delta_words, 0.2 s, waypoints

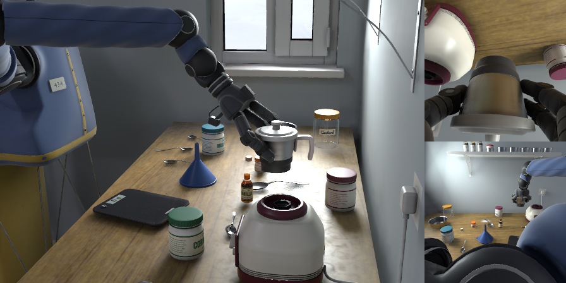R 137 395 1191, 64 72 -28, 41 -1 91, 72, tips 0 -50 176, 15 44 178, -15 46 178. Base. Camera 618, -1 30 95, 100 2 0

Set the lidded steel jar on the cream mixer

R left 18 up 36 near 30 ccw 4 tipright 1 close 15t500532493i500475495m500475495 B500500500
